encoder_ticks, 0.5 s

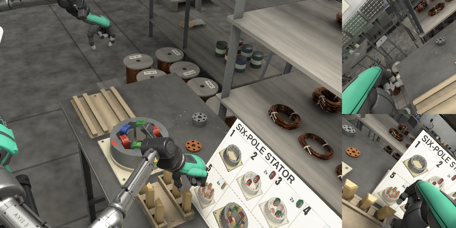R joints 83 74 -76 113 61 -63 45, 536 -297 940, 0 0 -100, 100 0 0, 17, tips 15 24 125, 15 69 125, 6 44 74, -10 41 66, -21 39 60. L joints 128 77 -105 109 81 -70 35, 526 335 1067, 0 0 -100, -100 -1 0, 33, tips 15 -14 124, 15 -79 126, 7 -44 74, -10 -40 66, -22 -40 59. Torso joints 231. Camera 132 -879 1742, 39 68 -62, 88 -47 4
2995,2890,1185,3335,2745,1330,2556,17,15,24,125,15,69,125,6,44,74,-10,41,66,-21,39,60,3508,2920,855,3291,2965,1247,2443,33,15,-14,124,15,-79,126,7,-44,74,-10,-40,66,-22,-40,59,231

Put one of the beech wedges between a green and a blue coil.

2978,2884,1176,3333,2721,1340,2573,17,14,25,124,15,69,125,6,44,74,-10,40,66,-21,39,60,3507,2917,854,3289,2965,1248,2444,33,15,-13,124,15,-79,126,7,-44,74,-10,-40,66,-21,-40,59,231
